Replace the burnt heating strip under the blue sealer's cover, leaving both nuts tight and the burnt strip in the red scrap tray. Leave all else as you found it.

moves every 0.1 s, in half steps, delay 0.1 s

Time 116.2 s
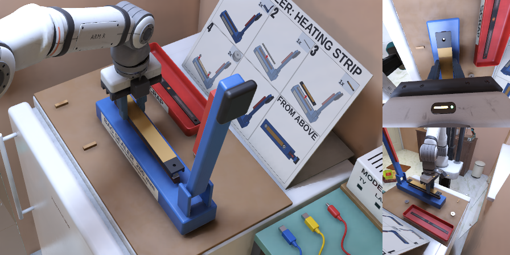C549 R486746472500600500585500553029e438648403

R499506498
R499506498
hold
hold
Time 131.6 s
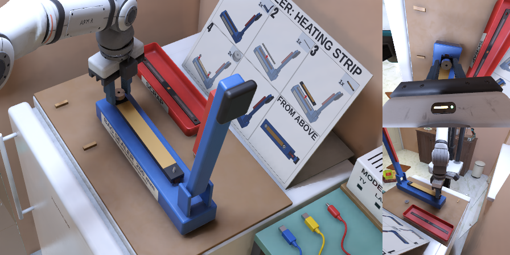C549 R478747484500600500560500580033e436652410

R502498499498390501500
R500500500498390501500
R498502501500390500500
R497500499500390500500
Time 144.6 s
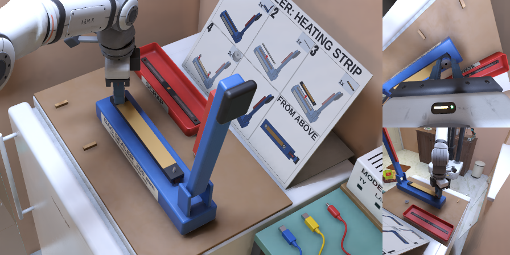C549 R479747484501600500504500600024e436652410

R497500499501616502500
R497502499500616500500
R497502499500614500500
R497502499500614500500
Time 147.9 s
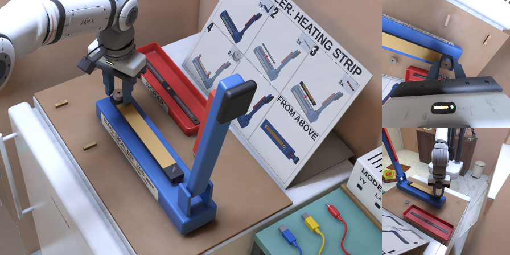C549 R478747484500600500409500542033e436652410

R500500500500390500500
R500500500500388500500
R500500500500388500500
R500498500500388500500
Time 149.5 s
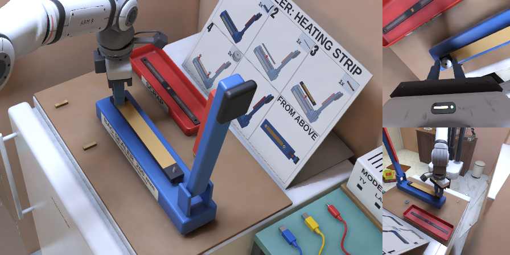C549 R478747484500600500520500402027e436652410

hold
hold
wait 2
R500500500500544500500
R500500500500590500500
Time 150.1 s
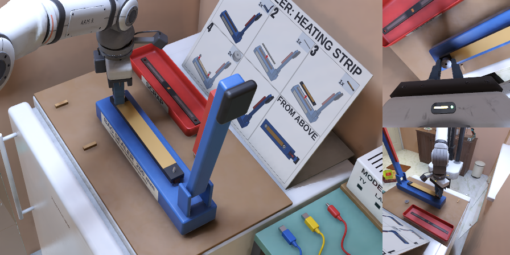C549 R478747484500600500517500401025e436652410

R502500499500610500500
R502500499500612500500
R501500497500612500500
R501500497500612500500
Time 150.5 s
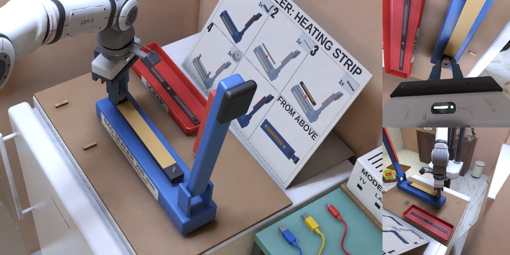C549 R478747484500600500443500418025e436652410

R501500497500612500500
R501500497500612500500
R500500496500612500500
R500500496500612500500
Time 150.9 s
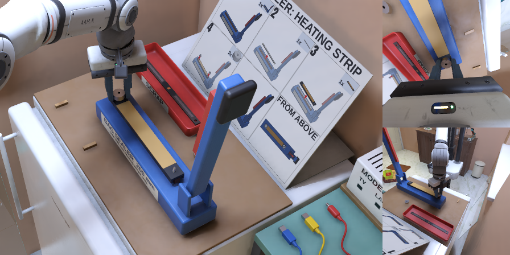C549 R479747484500600500401500484025e436652410

R498500497498612501500
R498500497498610501500
R498500497498610501500
R498498497498612501500
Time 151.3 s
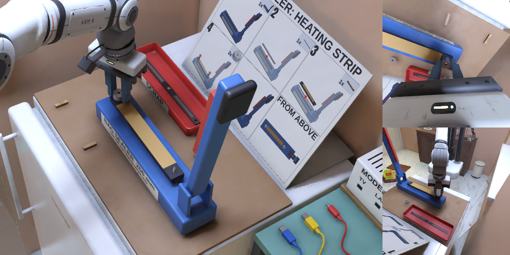C549 R479747484500600500420500559025e436652410

R496500498500612500500
R496500498500612500500
R496500498501612502500
R496500500501612502500
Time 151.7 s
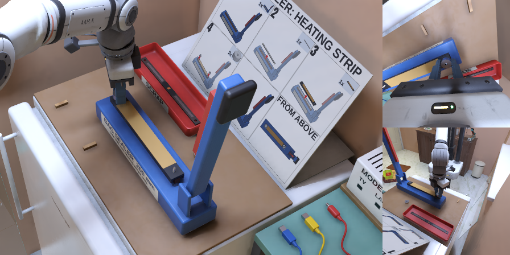C549 R479747484501600500487500599025e436652410

R496500500501612502500
R496500500501612502500
R496500500501612502500
R496500500501610502500
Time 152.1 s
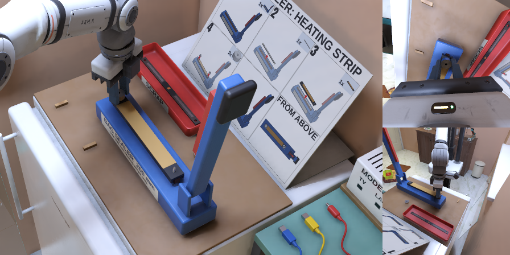C549 R479747484500600500563500578025e436652410

R497500502501610502500
R497500502500612500500
R497500502500612500500
R498500504502604499500
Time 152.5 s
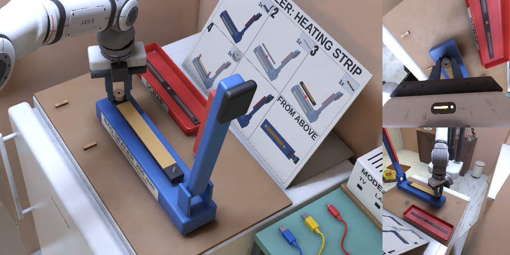C549 R478747484500600500600500510025e436652410

R499500503502568499500
hold
hold
hold
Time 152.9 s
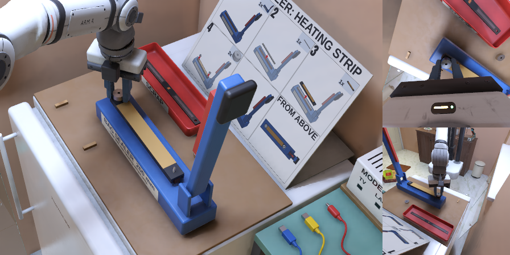C549 R478747484500600500595500470025e436652410

R499500503500500500514
R499500503500500500508
hold
R500498500502498499500
hold
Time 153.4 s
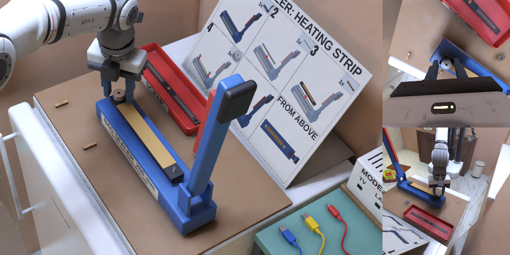C549 R478747484500600500595500470036e436652410

hold
R500500500500476500500
R500500500500436500500
R500498500500404500500
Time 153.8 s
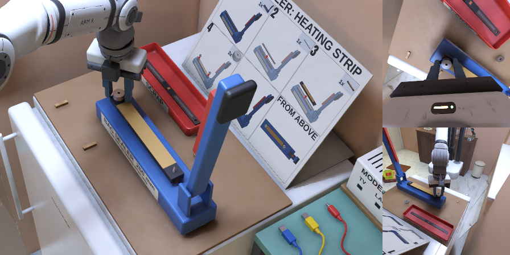C549 R478747484500600500597500476033e436652410

R499498498500392500500
R499498498500390500500
R500500500500392500500
R500500500500392500500
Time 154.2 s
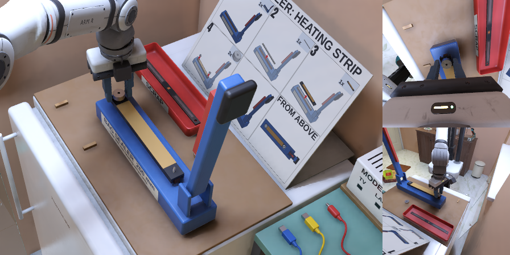C549 R478747484500600500589500546033e436652409

R499500498500392500500
R499500498500390500500
R500500500500390500500
R500500500500392500500
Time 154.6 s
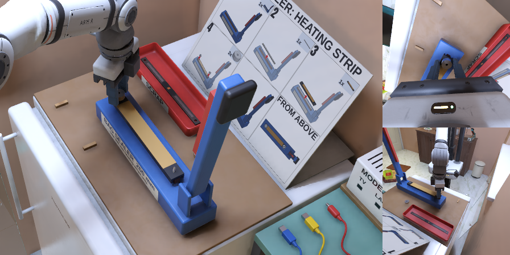C549 R478747484500600500530500595033e436651409

R499498498500392500500
R499498498500390500500
R500500500500390500500
R501500502499392498500
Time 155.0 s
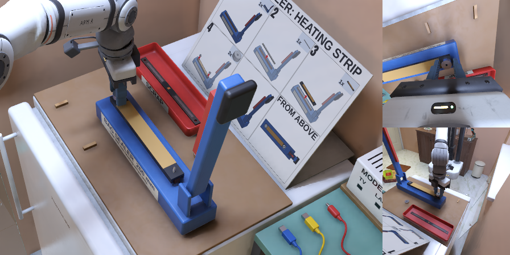C549 R478747484500600500454500589033e436651409

R500500500499392498500
R500500500500390500500
R500500500500390500500
R500498500500392500500
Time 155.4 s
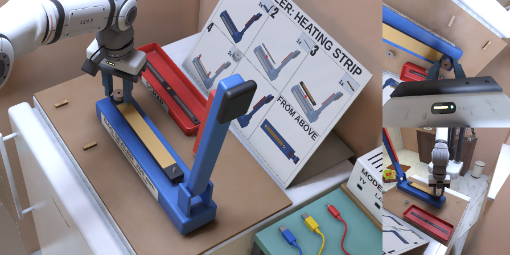C549 R478747484500600500405500530033e436652409

R500498500500392500500
R500498500500392500500
R500500500500390500500
R500500500500390500500
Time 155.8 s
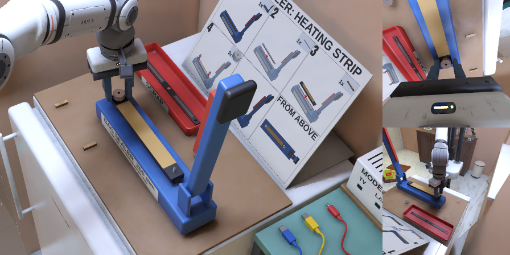C549 R479747484500600500411500455033e436652410

R500500500500392500500
R500500500500392500500
R499500498502390499500
R499500498502414499500
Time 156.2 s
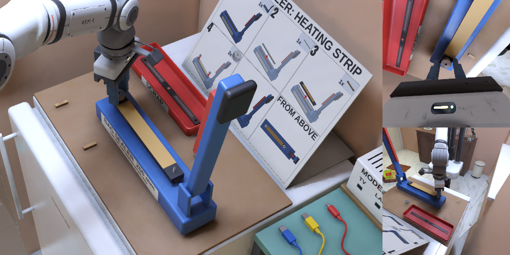C549 R479747484500600500469500405033e436652410

R500498500500456500500
hold
R500500500
R499500498500502500467
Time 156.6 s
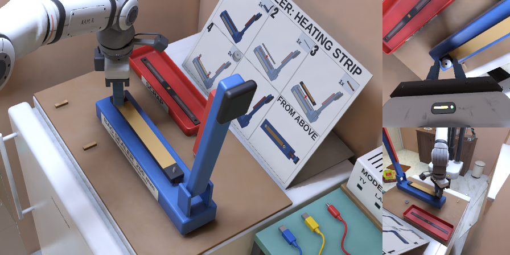C549 R479747484500600500508500400033e436652410

hold
R500500500
hold
hold
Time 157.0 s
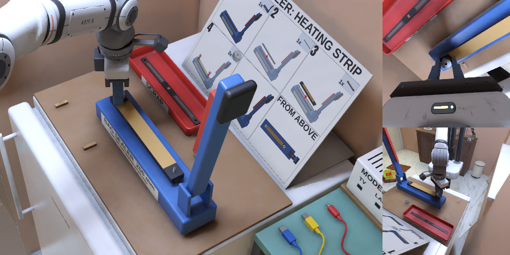C549 R478747484500600500507500400025e436652410

hold
hold
hold
R502500499500546500500
R502500499500592500500
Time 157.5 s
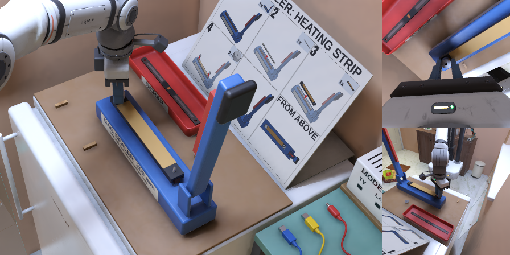C549 R478747484500600500505500400023e436652410

R502500499500612500500
R502500499500614500500
R502500499500616500500
R501500497499616498500
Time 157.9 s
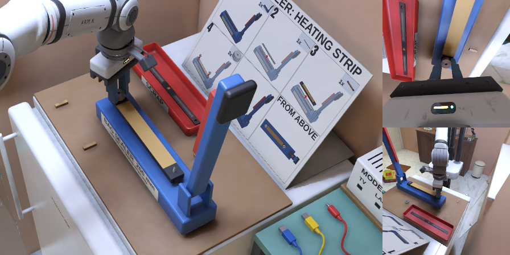C549 R479747484500600500432500427023e436652410

R499500498499616498500
R499500498500616500500
R499500498500616500500
R499500498500616500500
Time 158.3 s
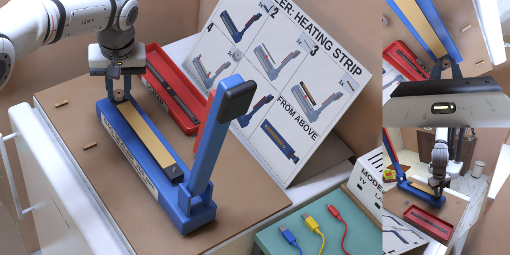C549 R479747484500600500400500500023e436652410

R499500498500616500500
R498500497500616500500
R496500498500616500500
R496500498500616500500
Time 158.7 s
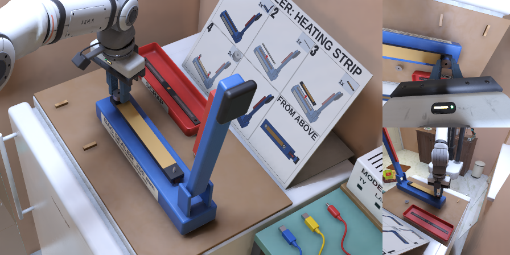C549 R479747484500600500433500574023e436652410

R496500498500616500500
R494500499500616500500
R496500500500616500500
R496500500501616502500
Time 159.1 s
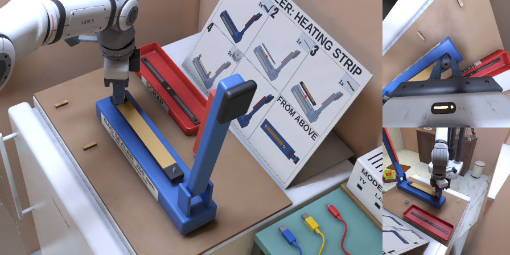C549 R479747484500600500509500600023e436652410

R496500500501616502500
R496500500501616502500
R496500500500616500500
R497498502500610500500
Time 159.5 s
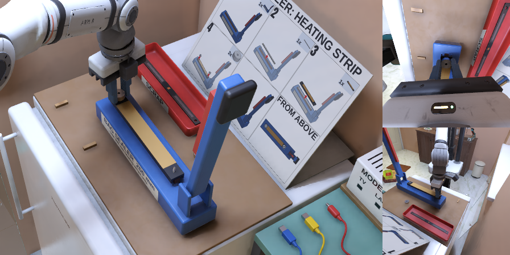C549 R479747484500600500579500561023e436652410

R497498502500572500500
hold
R498498501
hold
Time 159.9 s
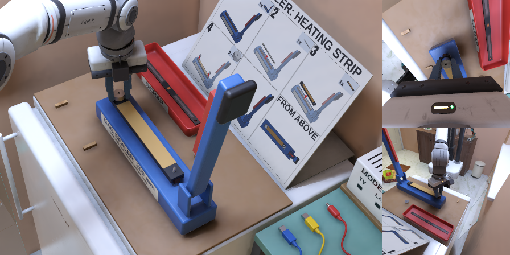C549 R478747484500600499597500525023e436652410

R498498501503504501519
hold
R498498501500502500500
hold
hold
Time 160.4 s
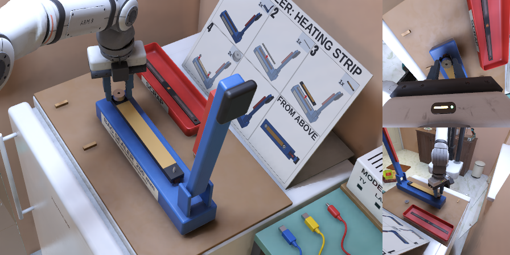C549 R478747484500600500597500524037e436652410

hold
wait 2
R500486500
R500472500
R505458497500494500500
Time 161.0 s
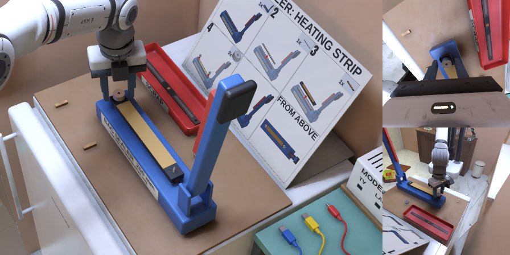C549 R478746484500600500597500524042e436652409

R515456490500484500500
R541472479500462500500
R566492466500438500500
R586508456500418500500
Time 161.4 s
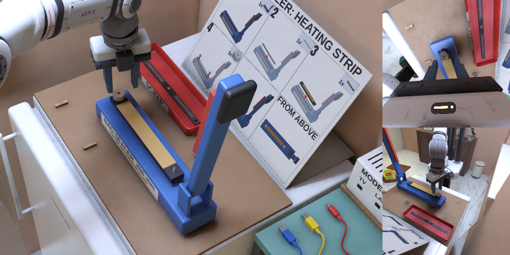C549 R482738482500600500593500536042e436650407

R596514449500406500500
R601514446500402500500
R603516450500402500500
R600522452500402500500
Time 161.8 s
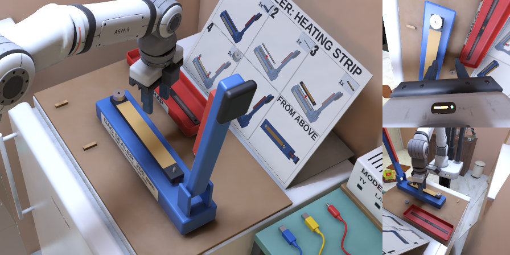C549 R501740472500600500553500585042e445652404

R589534454500408500500
R568554465499428498500
R544570480499452498500
R521566492499476498500
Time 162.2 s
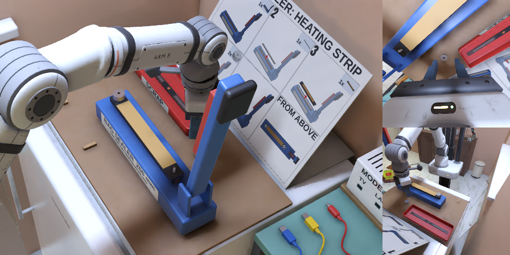C549 R519747463499600500494500600042e455658403

R508544497
R501520497502498499500
R499506498
hold
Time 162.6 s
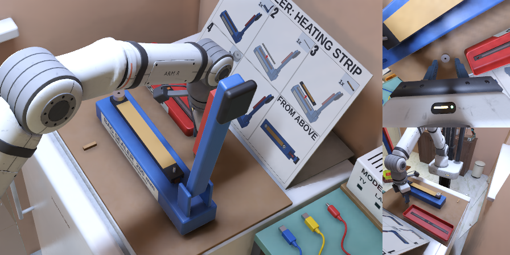C549 R522758461500600500483500598042e459661405

hold
hold
R500508500
R499520498
R501532497
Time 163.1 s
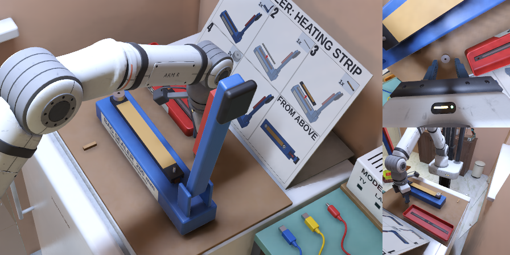C549 R522759461500600500482500598042e459661405

R502536496
R502532496
R501522497
R499512498
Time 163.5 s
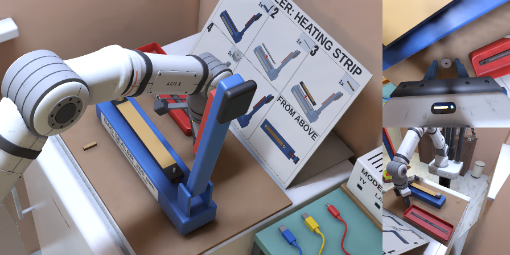C549 R522766461500600500483500598042e461664406

hold
hold
R500498500500500500460
R500498500500500500460
R500498500500500500460
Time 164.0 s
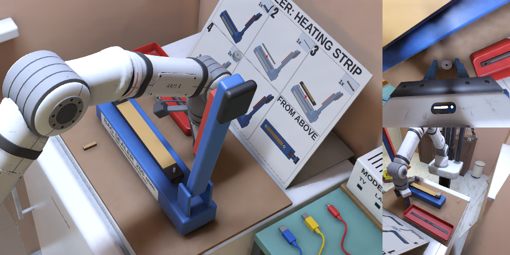C549 R522767461500600500483500598042e461664406

R499500498500500500467
hold
hold
R500500500
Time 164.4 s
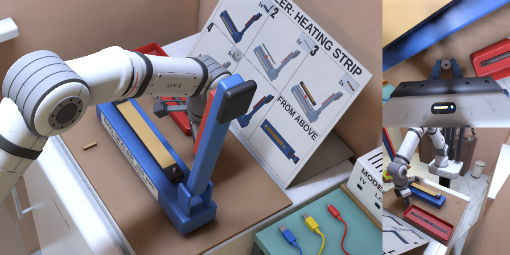C549 R522767460500600500483500598025e461664406

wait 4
R498490501
R498480501500496500500
R497466499499480498500
R498456497499462498500
R494442490497438499500
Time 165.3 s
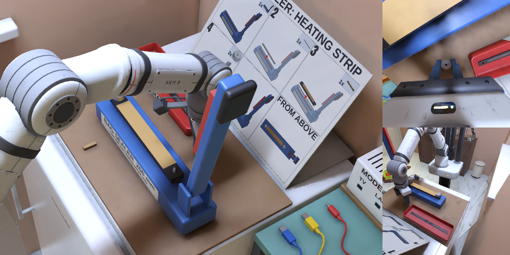C549 R522763461500600500477500597025e460662405

R490432480498420501500
R479428463498410501500
R470432445497404499500
R462442432496402500500
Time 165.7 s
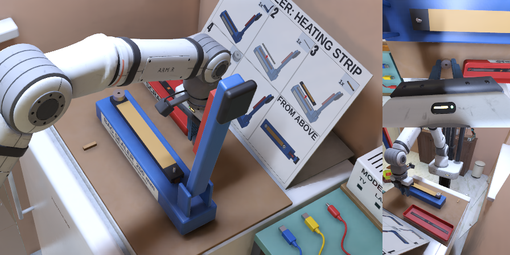C549 R520750457501600499431501573025e455656400

R459450427496404500500
R462460432496416500500
R467466443497432502500
R477478460497452502500
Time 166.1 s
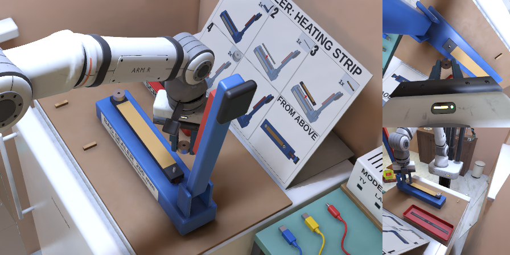C549 R512739442502600498401503514025e445645389

R487486475498470501500
R493494488500486500500
R498498497500496500500
R500500500
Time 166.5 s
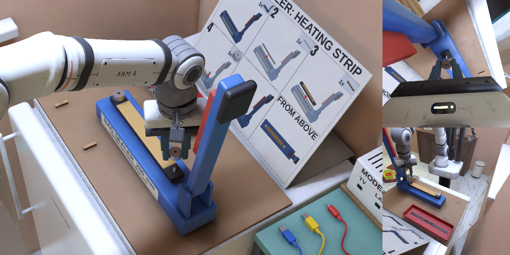C549 R508736436502600497401502489025e440641384

hold
hold
R500514500
R501528502
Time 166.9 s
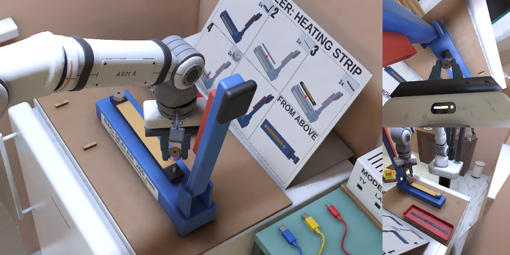C549 R508736436502600497401502489025e440641384

R504536502
R505532504
R501522502
R500508500
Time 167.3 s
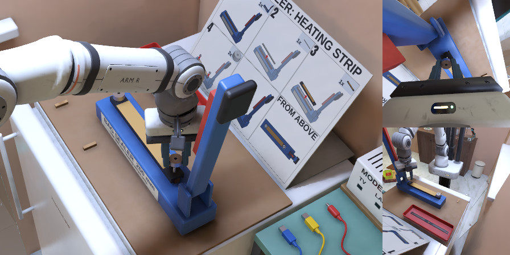C549 R509742437502600497401502489025e443643386

hold
R500498500
hold
hold
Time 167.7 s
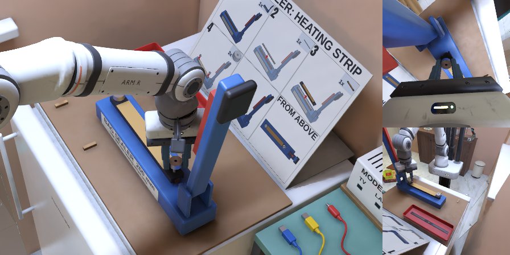C549 R509743437502600497401502489025e443643387

hold
R499500498
R496502498
R496506498
R497508499
R500508500
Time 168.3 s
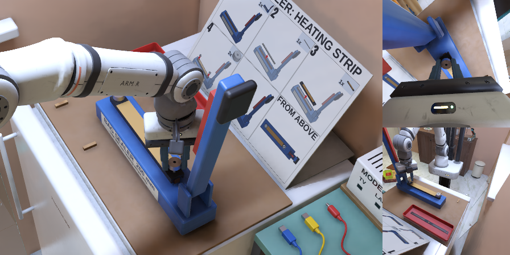C549 R509744437502600497401502489025e443643387

R500508500
R499510498
R497510499
hold
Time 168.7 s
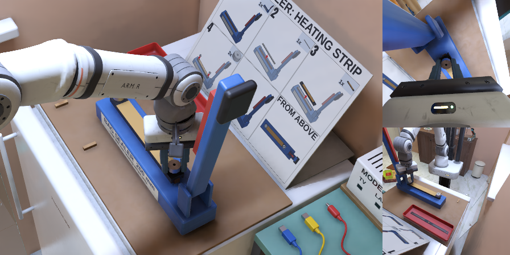C549 R509746437502600497401502489025e443643387

hold
hold
R497500499500544500500
R499502498501588497500
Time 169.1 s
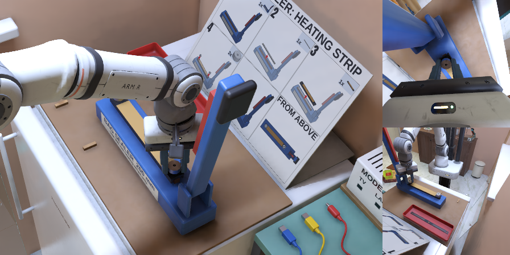C549 R509747437502600497400502492025e444644387

R499502498502608496500
R499502498502610496500
R496502498502610496500
R496502498500612496500
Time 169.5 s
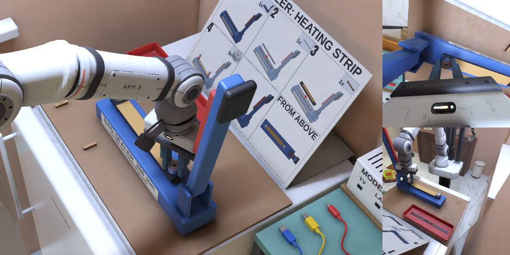C549 R509747437501600497422503562025e444644387

R497502499500612496500
R497502499501612497500
R497502499501610497500
R497502499501610497500
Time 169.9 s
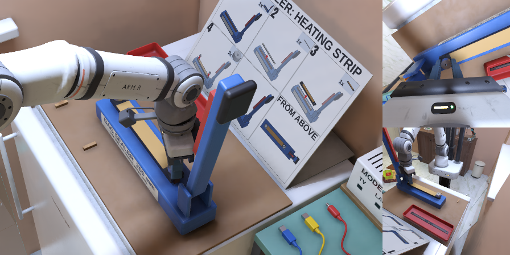C549 R509747437502600497490503599025e444644387

R496500500502610496500
R496500500502612496500
R497500502502612496500
R497500502503612498500
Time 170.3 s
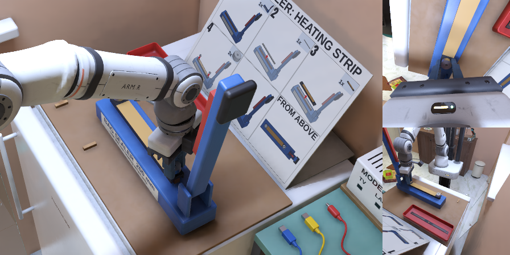C549 R509747437502600497563501578025e443644387

R498500501503610498500
R498500501502610496500
R498500501502612496500
R499500503504612495500
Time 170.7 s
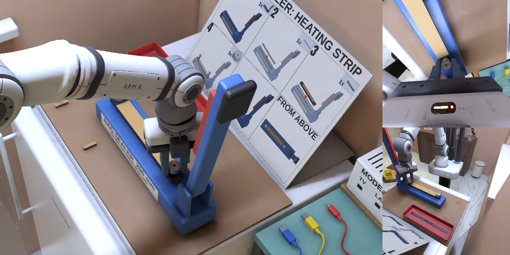C549 R508747437501600496599499510025e444644387

R499500503503610493500
R499500503501602494500
R499500503501568494500
R501500502501528497500
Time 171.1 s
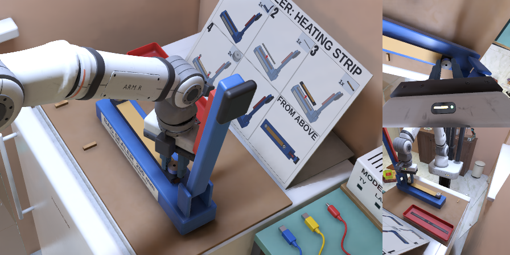C549 R508747437501600497580498440025e444644387

hold
hold
R500500500499500498514
R500500500499500498508
hold
